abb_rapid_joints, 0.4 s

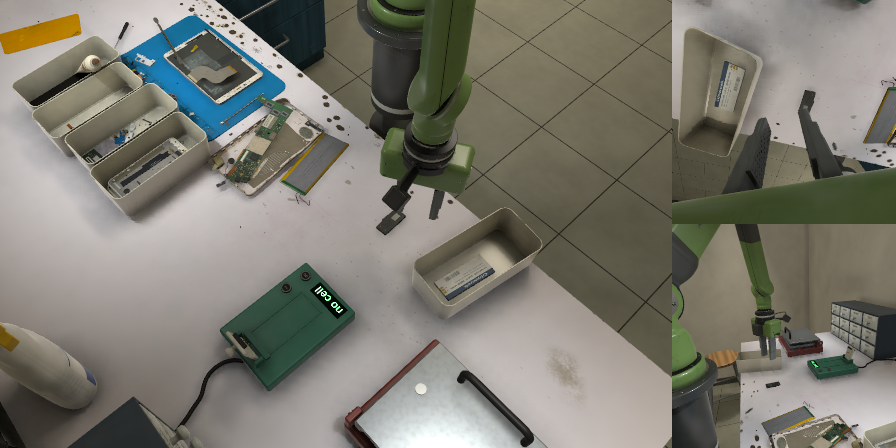R joints -48 37 127 -4 18 12, 214 239 837, 0 0 -100, 51 -86 0, 37. Camera 590 506 1533, -33 -40 -85, -75 66 -2
MoveAbsJ [-48.0,37.4,127.3,-3.8,17.5,12.3], vmax, fine, tool0;
g_MoveTo 36.9;

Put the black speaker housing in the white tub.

MoveAbsJ [-43.0,40.0,131.8,-1.2,9.3,27.2], vmax, fine, tool0;
